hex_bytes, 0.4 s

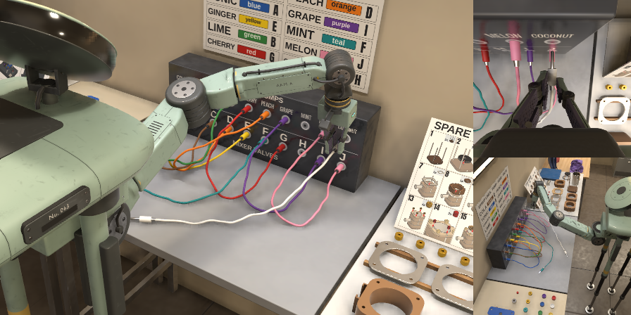R 295 746 1290, 13 97 21, 85 0 -53, 15. Base. Camera 923, 2 52 85, 100 -4 0

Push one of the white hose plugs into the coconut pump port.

84580080F800800800FFF800800800
